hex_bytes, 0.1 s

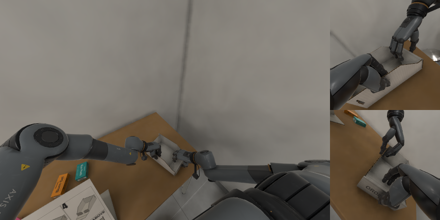R 95 713 329, -9 99 7, -79 -11 61, 39, tips 17 24 123, 26 78 124, 6 81 124, -16 81 121. L -48 682 355, 19 97 -17, -71 1 -71, 0, tips 17 -38 123, 24 -52 125, 6 -50 123, -13 -48 121. Base. Camera 759, 0 64 77, 100 0 0

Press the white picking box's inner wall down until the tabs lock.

8027F6813862803801F2C8087E980D8008008008008008008037F4800800800800800800800FFF800800800800800800800800800800800800800800800
